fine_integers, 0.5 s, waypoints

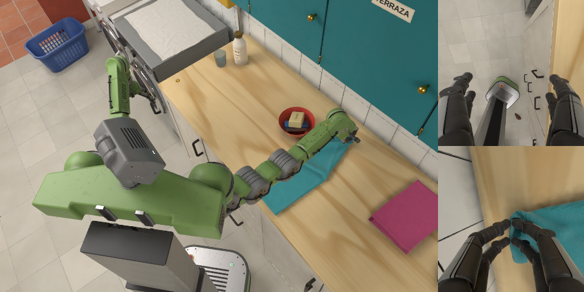R 640 -660 46, 37 -30 -88, -61 63 -48, 1, tips 19 -7 147, 18 10 147, -18 7 148, -18 -9 148. L 605 314 211, 0 0 -100, 60 -80 0, 126, tips 18 74 147, 18 -74 147, -18 -74 147, -18 74 147. Camera -333 -422 1395, 52 21 -83, 18 -97 -14
64013,-65973,4610,-10818,26244,-6378,86,1861,-713,14749,1842,972,14731,-1842,715,14793,-1842,-936,14798,60496,31359,21116,29780,9971,-20,12610,1842,7401,14657,1842,-7408,14653,-1842,-7408,14654,-1842,7409,14653

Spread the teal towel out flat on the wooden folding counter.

64019,-65977,4605,-10821,26241,-6380,3361,1864,-2477,14637,1842,2421,14632,-1842,2474,14645,-1842,-2449,14666,60517,31351,21098,29768,9968,-19,12610,1842,7402,14657,1842,-7410,14653,-1842,-7409,14653,-1842,7410,14653
